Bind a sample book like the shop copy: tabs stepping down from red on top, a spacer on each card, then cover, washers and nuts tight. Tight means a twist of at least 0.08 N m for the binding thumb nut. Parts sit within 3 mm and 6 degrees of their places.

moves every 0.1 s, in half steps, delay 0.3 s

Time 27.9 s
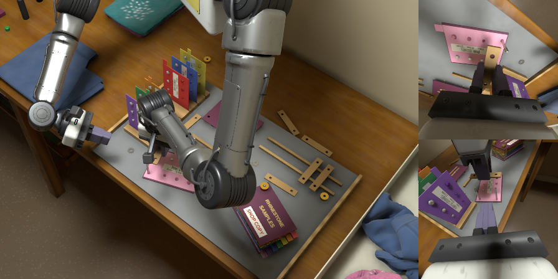C554 R434810472592538487486500401000e413755547 L466817468499600500406500534019e507750402

hold
hold
hold
L500500500
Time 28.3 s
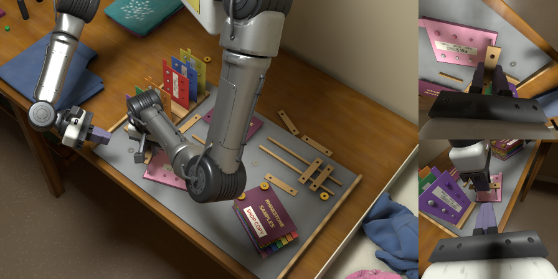C554 R434810472592538487486500401000e413755547 L461821470500600500405500532019e504751406

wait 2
L498502499
L498504499
L498506499
L500510500
L500514500
L499512502500498500500
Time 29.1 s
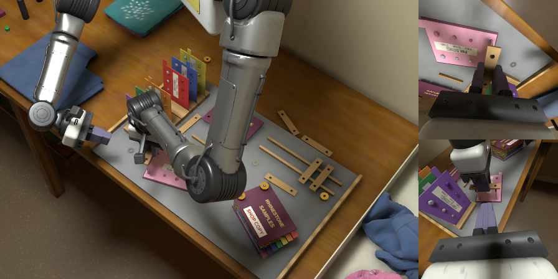C554 R434810472592538487486500401000e413755547 L461821470499600500405500532019e504751406

L499508502
hold
hold
hold
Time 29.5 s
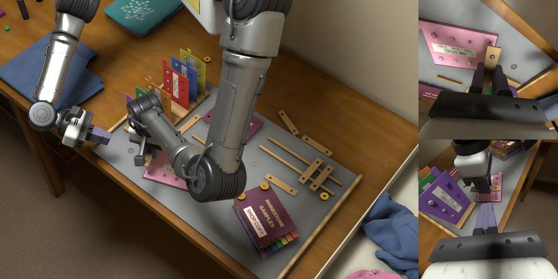C554 R434810472592538487486500401000e413755547 L461824470500600500405500532019e504752407

L500516500
L500534500
L501548498
L501552498
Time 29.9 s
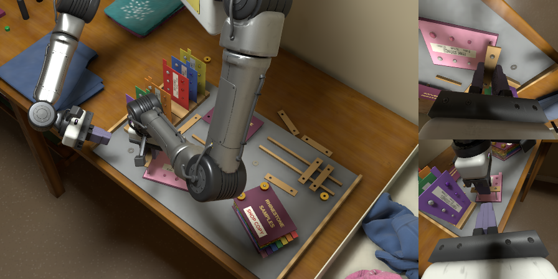C554 R434810472592538487486500401000e413755547 L461824470499600500405500531019e504752407

L501542498
L500528500
hold
L500504500
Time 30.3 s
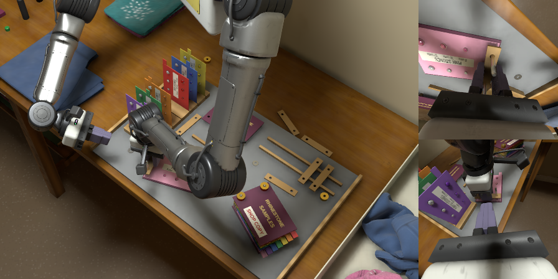C554 R434810472592538487486500401000e413755547 L461834470500600500405500531019e504754410

L500500500
hold
L500500500500500500515
L500500500500500500510
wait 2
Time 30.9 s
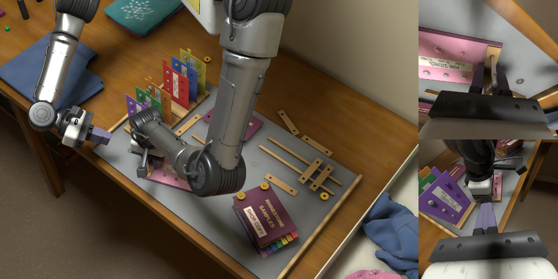C554 R434810472592538487486500401000e413755547 L461837470499600500405500531019e504755412

hold
hold
hold
hold
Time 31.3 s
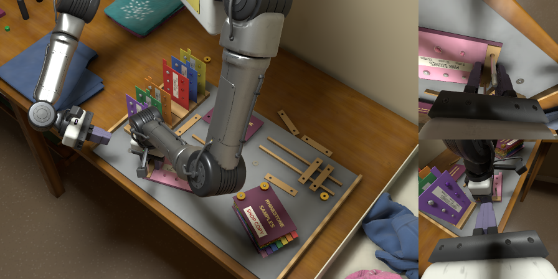C554 R434810472592538487486500401000e413755547 L461837470499600500405500531029e504755412

L500482500
L500458500
L498424496
L492398493
L485382489
L478378485500500500495
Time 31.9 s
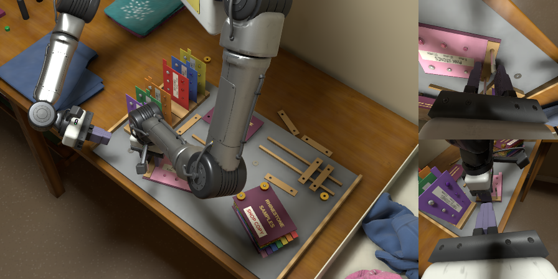C554 R434810472592537487486500401000e413755547 L461831470499600500405500531029e505754410

L473376482498496499500
L471376479497488498500
L465376480494470499500
L460380481489452498500e452478495
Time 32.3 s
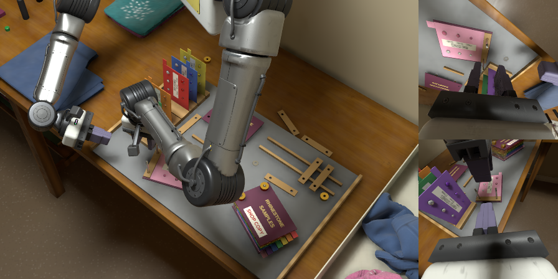C554 R434810472592537487486500401000e413755547 L458806468499600500405499531028e503748402

L456394488487442499500e428468500
L454412499487442499500e411454502
L463444520487446499500e410460515
L474476545489448498500e417476535
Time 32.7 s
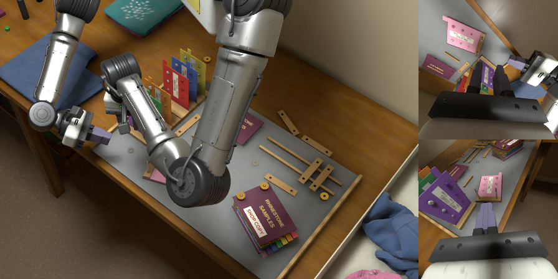C554 R434810472592537487486500401000e413754547 L450780464500600494400501506024e495743398

L490514573489444498500e423494557
L500540592487438499500e426504575
L511558601487438499500e429504586
L518564601487440499500e436500587
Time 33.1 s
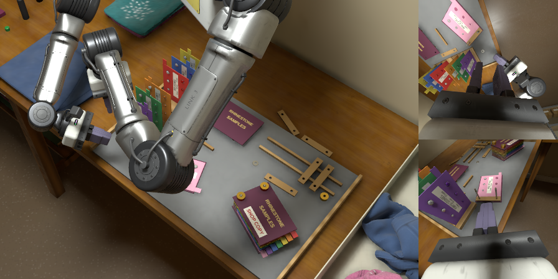C554 R434810472592537487486500401000e413754547 L444771470505599486406500466024e477735401

L521558588491452499500e448498578
L518548573495468501500e459496567
L515536550497482501500e470492547
L510524531e486496529
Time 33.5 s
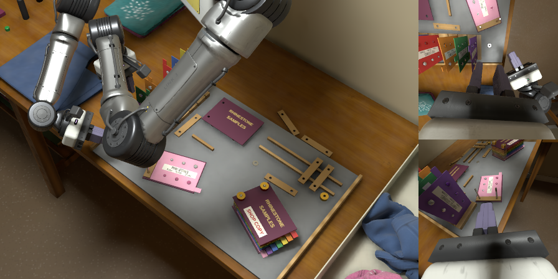C554 R434810472592537487486500401000e413754547 L446783491513597480429495430024e462736419

L504510514
hold
L500500500
hold
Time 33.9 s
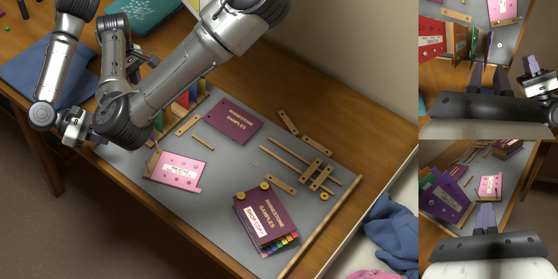C554 R434810472592537487486500401000e413754547 L449790500515597479438493422024e456735430

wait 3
L502508497
L506518494500498500500
L509534489501498498500
L511550488
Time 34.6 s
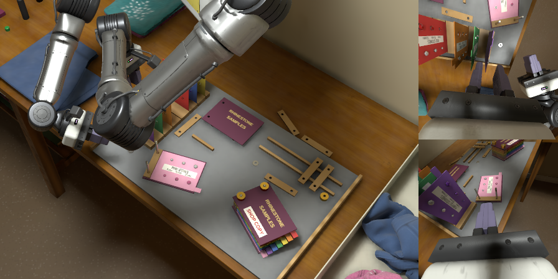C554 R434810472592538487486500401000e413754547 L449790501515597480438493422024e456735430

L512562486
L511562488500500500476
L509548489
L504530493
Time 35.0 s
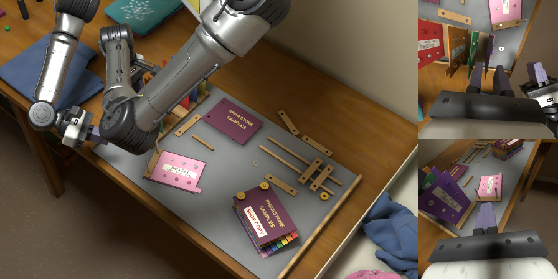C554 R434810472592538487486500401000e413754547 L451798498516597480438494422024e459738429

L502514497
hold
L500500500
hold
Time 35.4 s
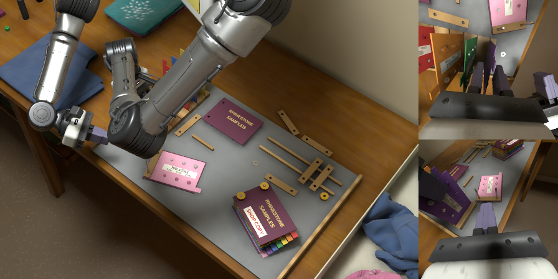C554 R434810472592538487486500401000e413754547 L453807496516597480438494422017e463741429

hold
hold
hold
L502482501
L504464500
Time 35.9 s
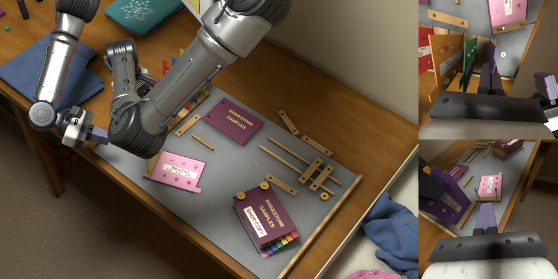C554 R434810472592538487486500401000e413754547 L453808496516597480437494422001e463741429

L507450492502500501500e490482478
L511450481505506503500e492476465
L516458465514520512500
L522472457522536522500
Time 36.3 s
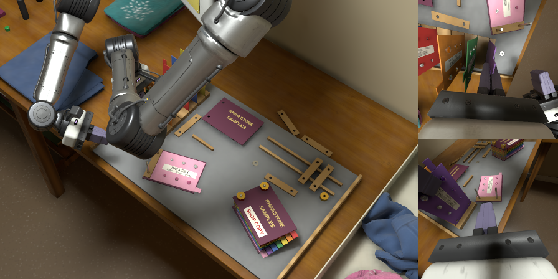C554 R434810472592538487486500401000e413754547 L453803496516597480438494422001e462740428

L527484453528544528500
L525490457532546532500
L528496456534544538500
L532500456532540544500
